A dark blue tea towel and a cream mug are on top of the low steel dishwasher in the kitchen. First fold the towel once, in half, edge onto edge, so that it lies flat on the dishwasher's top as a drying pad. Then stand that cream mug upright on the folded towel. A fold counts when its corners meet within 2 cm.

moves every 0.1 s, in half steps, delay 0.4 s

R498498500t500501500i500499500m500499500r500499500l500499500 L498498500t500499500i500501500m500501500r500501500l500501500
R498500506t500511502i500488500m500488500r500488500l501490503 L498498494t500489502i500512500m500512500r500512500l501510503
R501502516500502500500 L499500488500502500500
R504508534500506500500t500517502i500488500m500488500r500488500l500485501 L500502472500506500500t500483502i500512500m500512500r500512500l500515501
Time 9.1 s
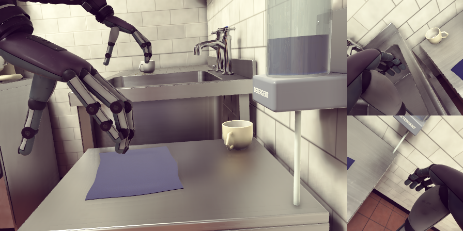C512 R466531340500600500600500500114t515476637i521609641m504609641r487610636l472611618e352446345 L463507491500600500400500500114t515524637i521391641m504391640r487390636l472389618e345447490

R507512552500510500500t500514500i500488500m500488500r500488500l500488500 L501506458500510500500t500486500i500512500m500512500r500512500l500512500
R510516567500512500500t500512500i500488500m500488500r500488500l500490499 L503506446500514500500t500488500i500512500m500512500r500512500l500510499
R513520577500514500500t500510500i500488500m500488500r500488500l500489500 L502508438500514500500t500490500i500512500m500512500r500512500l500511500
R513520581500514498500t500511500i500488500m500488500r500488500l500488500 L504506436500514500500t500489500i500512500m500512500r500512500l500512500
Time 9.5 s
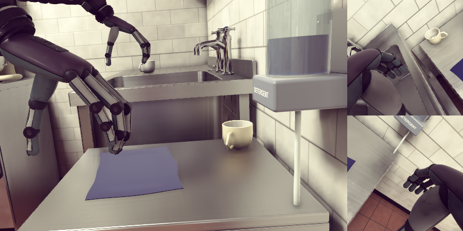C512 R466531342500600500600500500097t515486639i521598641m504599641r487599636l473601621e353446346 L463507490500600500400500500098t515514639i521402641m504402640r487401636l473399621e345447490

R513520581500516498500t500511500i500488500m500488500r500488500l500488500 L504508434500514500500t500489500i500512500m500512500r500512500l500512500
R511522577500514498500t500508500i500488500m500488500r500488500l500488500 L504516436500514500500t500492500i500512500m500512500r500512500l500512500
R511522573500512500500t500505500i500493500m500489500r500490500l500495500 L502528440500512500500t500495500i500507500m500511500r500510500l500505500
R510524564500508500500t500504500i500495500m500495500r500495500l500495500 L501544448500510498500t500496500i500505500m500505500r500505500l500505500
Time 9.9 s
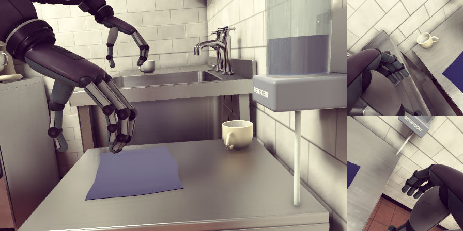C512 R468534353500600500600501492068t515501640i521584641m504584641r488585636l473586621e355446353 L464508481500600500400500508068t515499640i521416641m504416641r488415636l473414621e346447489

R509524556500506500500t500505500i500496500m500497500r500497500 L501556454500508498500t500495500i500504500m500503500r500503500
R507526550500506500500t500499499i500496499m500498499 L501568458t500501500m500502500
R507528548t501512498i500489497m500494498l500499500 L502574460500504500500t501488498i500511497m500506498l500501500
R507528546500504500500t500502500i500498500m500499500 L502578462500504500500t500497499i500502499m500501499
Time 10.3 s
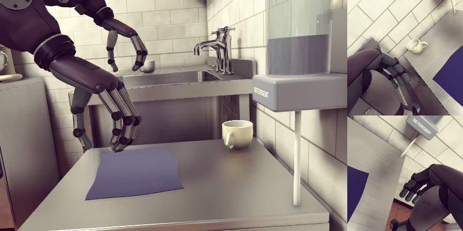C512 R470538366500600500599500484043t515512640i521571641m504569641r488570636l473573621e358446366 L465512470499600500401499515044t515488640i521429641m504431641r488430636l473427621e348447488

R507528546t500514498i500494499m500498499 L500576462t501485498i500506498m500503499
R505528546500504500500t499496501i500506502m500503501 L500578462498504500500t499504501i500494502m500497501
R505528546 L500576462498504500500
R507528546500504498500 L502578464500504500500
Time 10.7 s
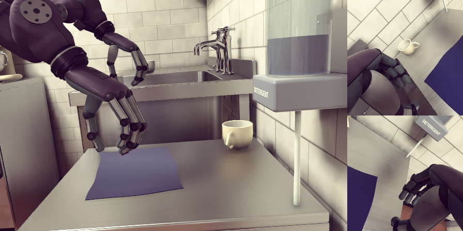C512 R472544375500600500598500481028t516520639i521562639m504565639r488569636l473571621e362449377 L466525462500600500402500519028t516480639i521438639m504435639r488431636l473429621e352448487

R507526546500504498500 L502578462500504498500
R507526544 L502576462500504498500
R507526544500504500500 L500572464
R504522536 L500562468500504500500
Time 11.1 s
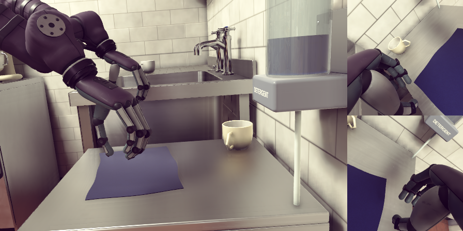C512 R473548382499600500598501479034t515518639i521567641m504567640r488569636l473571621e364451383 L466537457499600500402499521034t515482640i521433641m504433640r488431636l473429621e356449485

R504516528 L499546476
R501508516 L499526486
R500504508 L498512492
hold
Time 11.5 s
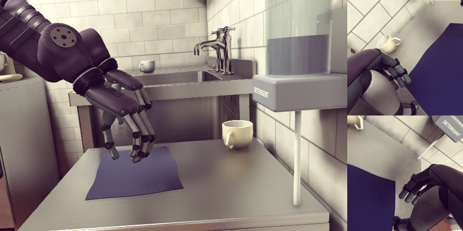C512 R475553390500600500597500477036t515517640i521567641m504568640r488569636l473571621e366454391 L467550451500600500403500523036t515483640i521432641m504433640r488431636l473429621e362450481

hold
hold
hold
hold
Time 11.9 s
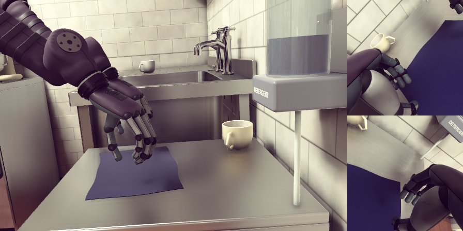C512 R475555393500600500597500477036t515517640i521567641m504568640r488569636l473571621e367456395 L467555448500600500403500524036t515483640i521432641m504433640r488431636l473429621e365451478

R496496498
hold
L498496500
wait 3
R498512500 L498512500
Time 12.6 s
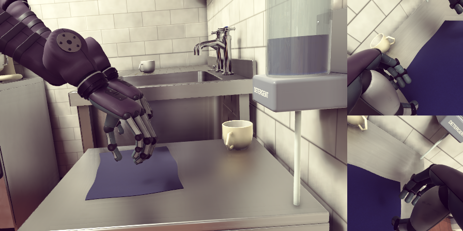C512 R475555393500600500597500477036t515517640i521567641m504568640r488569636l473571621e367456395 L467555448500600500403500524036t515483640i521432641m504433640r488431636l473429621e365451478

R496528502 L498528502
R496544502 L496546504
R496552504 L496556502
R496550502 L494552502
R496544502 L496542500
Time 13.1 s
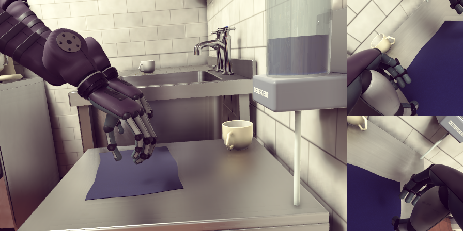C512 R475555393500600500597500477036t515517640i521567641m504568640r488569636l473571621e367456395 L467555449500600500403500524036t515483640i521432641m504433640r488431636l473429621e365451478

R496532500 L498526502
R498524500 L500520502
L500512502
R500506500
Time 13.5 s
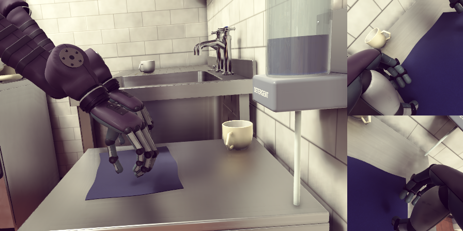C512 R474564394500600500597500477036t515517640i521567641m504568640r488569636l473571621e370460401 L467565449499600500403499524036t515483640i521432641m504433640r488431636l473429621e370451464

hold
hold
hold
R498500498 L498500498
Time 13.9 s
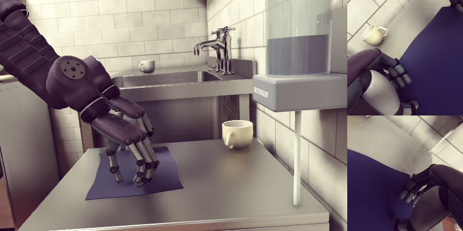C512 R474568394500600500597500477036t515517640i521567641m504568640r488569636l473571621e371462403 L467568450500600500403500524036t515483640i521432641m504433640r488431636l473429621e371452458

L498502498
R498502498
R498502500 L498502500
R498502500
hold
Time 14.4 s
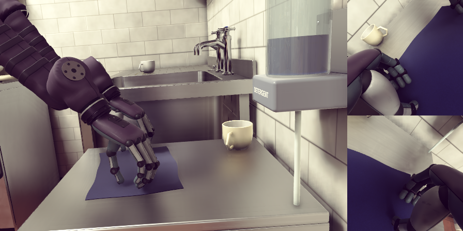C512 R474569394500600500597500477036t515517640i521567641m504568640r488569636l473571621e371462403 L467568449500600500403500524036t515483640i521432641m504433640r488431636l473429621e371453457

hold
hold
L498500500
R498500500 L498502500
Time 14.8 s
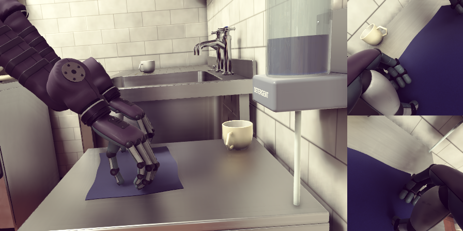C512 R474569394500600500597500477036t515517640i521567641m504568640r488569636l473571621e371463403 L467569449500600500403500524036t515483640i521432641m504433640r488431636l473429621e372453457

R498502500 L498504498
hold
R498502498 L498502498
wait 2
R506500498500496500500 L496502496500496500500t501500500
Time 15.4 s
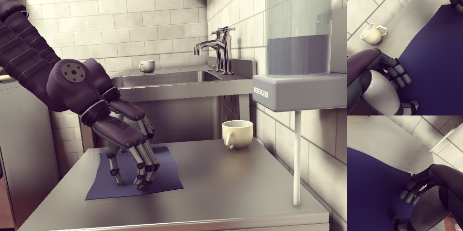C512 R474570394500600500597500477036t515517640i521567641m504568640r488569636l473571621e371463404 L467569450500600500403500524036t515483640i521433641m504433640r488431636l473429621e372453456

R514500495500492500500 L494502494500490500500
R526500494500484500500 L489502489500482500500
R534500492500478500500i500501500 L487502487500476500500t501501500
R540500492500472500500 L485500483500474500500
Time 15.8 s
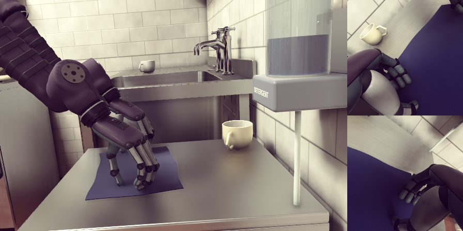C512 R474570394500600500597500477036t515516640i521567641m504568640r488569636l473571621e371463404 L467570449500600500403500524036t515483640i521433641m504433640r488431636l473429621e372453455

R542500491502472500500 L485500481502472500500
R542500493502470500500 L485500481502470500500
R542500493500470500500 L485500479502470500500
R542500495500470498500t500501500i500502500 L487500479500470500500
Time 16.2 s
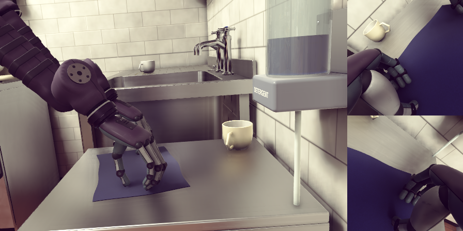C512 R479570393500600500599500486036t515516640i521567640m504568640r488569636l473571621e375463399 L465570448500600499401500514036t515483639i521433641m504433640r488431636l473429621e371453448

R542500495500470498500 L487500477500470500500
R542500497502470498500 L487500477500470500500i500501499
R542500497502470500500t500502500i500501501 L486500473502470500500
R542500499500470500500 L486500473502468500500t499500500
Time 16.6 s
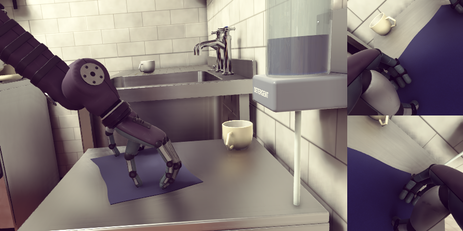C512 R486570393499600500600501504036t515516640i521566640m504567640r488569636l473571621e382463386 L463570444500600500400500497036t515484639i521432641m504433640r488431636l473429621e367455436

R542500499500470498500m500500501 L488500471502470500500
R536500502500474498500 L488500475500474500500
R528500500502480500500 L491500481500480500500i500499501
R516500499502488500500m500501500 L493500488
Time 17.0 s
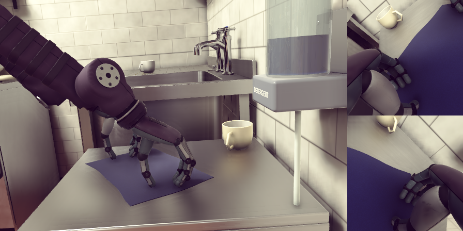C512 R494570392499600500597501523035t516516640i521567640m504567640r488569636l473571621e391467369 L461570440500600500403500477036t516483639i521433640m504433640r488431636l473429621e363458423

Rt499500500 L496500494500494500500t499502501
R502500500
Rm499502500
Rt499499500
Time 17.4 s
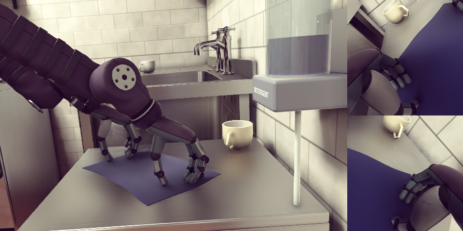C512 R499570393500600500593500536034t516517640i521567641m504566641r488569636l473571621e396473360 L460570436500600500406500465035t515483639i521433640m504432640r488431636l473429621e360460417

Lt499503500
R498496500m501500500 L498496502
R498486500 L498486502
R492472502500502500500 L500474504500504500500
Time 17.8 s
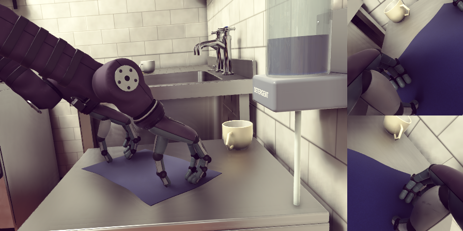C512 R500570393500600500593500536035t515517640i521567641m504568640r488569636l473571621e396473359 L460570436500600500407500464035t515482640i521432641m504432640r488431636l473429621e360460417

R482460505500506500500m500499500 L504462504500512500500t500500499
R465460510498514500500i500499500 L509460509500522500500t501499500
R447468515498520500500 L513468513500532500500
R435476518500524500500 L517476517500538500500
R429482518500526500500 L517482519500542500500t500499500
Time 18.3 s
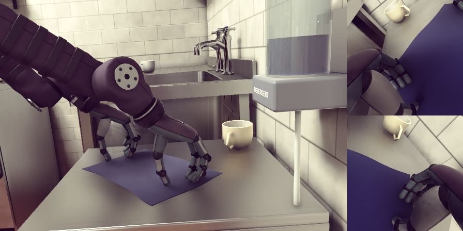C512 R499567393500600501593500536037t515516640i521568641m504568640r488569636l473571621e394471359 L460567436500600500406500465038t514485640i521432641m504432640r488431636l473429621e359458420

R427484517500528500500 L519484521500544500500
R427484519500530500500 L519486521500546500500
R427484517498530500500 L519486521498546500500
R425486517498530500500 L519486519498546498500
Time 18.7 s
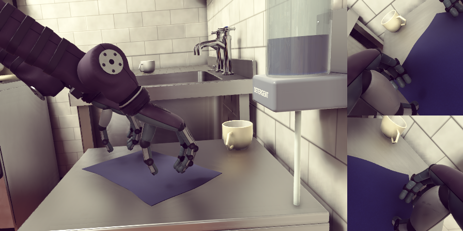C512 R491562395500600500597500525036t515516640i521567641m504567640r488569636l473571621e385462368 L462562438500600500402500482037t515484640i521432641m504432640r488431636l473429621e361453433

R427486517498528500500e430478570 L519484519498544498500
R431486516500526500500e434482560 L517482517498540498500
R435486514500524500500 L517482519500538498500
R435488516500526500500 L517482519500540498500
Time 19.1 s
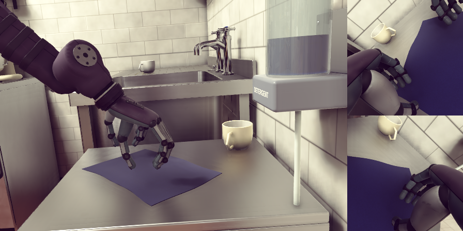C512 R480560397500600501599500510036t515516640i521567641m504567640r488569636l473571621e376457379 L465561441499600501400499506036t515484640i521432641m504432640r488431636l473429621e365450448

R433488516498526502500 L517482519500542500500e524534601
R431488520498528502500 L517484517498544500500e525538587
R433488526498530502500 L515486513498544500500
R442494540500532500500 L511492509498546500500
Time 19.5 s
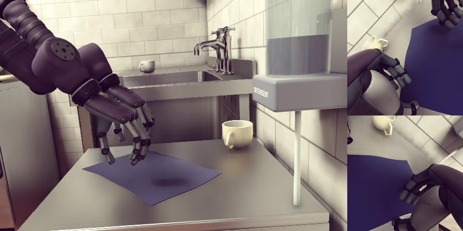C512 R469558400501600501600499494036t515516640i521567641m504567640r488569636l473571621e364453391 L468559444499600501405499530036t515484640i521432641m504432640r488431636l473429621e369452471

R451498553500536500500 L508496507498546500500
R462502566500538500500 L506498506498546500500
R469502574498540500500 L504500502498546500500
R471504576498538502500 L502502502498544500500
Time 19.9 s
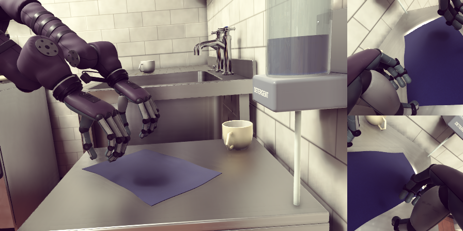C512 R457556403500600500598500478036t515516640i521567641m504567640r488569636l473571621e352452400 L472556447500600501415499553036t515484640i521432641m504432640r488431636l473429621e373457486

R474504572500536502500 L500502502500542500500
R478504558500530500500 L500502500500534500500
R485502541500522500500 L500500498500524500500
R489500523 L500500498
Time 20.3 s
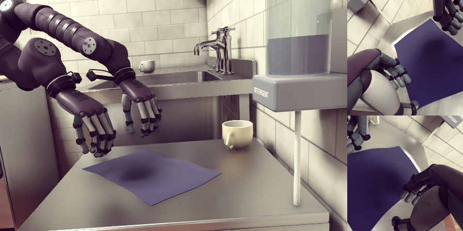C512 R450556415501600500589500455036t515516640i521567641m504567640r488569636l473571621e344457413 L473556448500600500435500576036t515484640i521432641m504432640r488431636l473429621e378466498

L498500498500506500500
R498498500500502500500 L498498498
R498498498
hold
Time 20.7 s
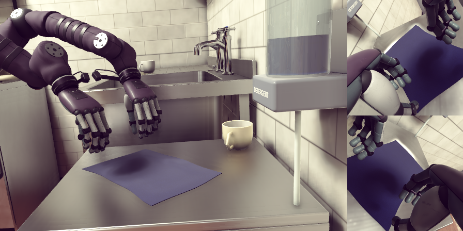C512 R447557424500600500581500441036t515516640i521567641m504567640r488569636l473571621e343461418 L473557449500600500449500586036t515484640i521432641m504432640r488431636l473429621e381471501

hold
hold
hold
hold
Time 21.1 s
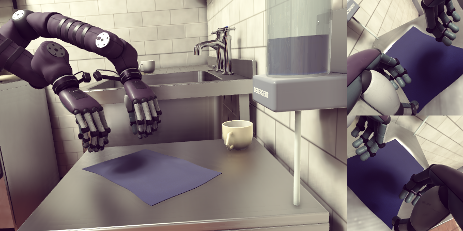C512 R446557426500600500579500439036t515516640i521567641m504567640r488569636l473571621e343461418 L473557449500600500451500587036t515484640i521432641m504432640r488431636l473429621e381471501

L498498496
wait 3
R500512498 L498512498
R500528496 L500528496
R500548492500502500500 L500548496500502500500
R502556492 L500558494
R500554494 L500552496
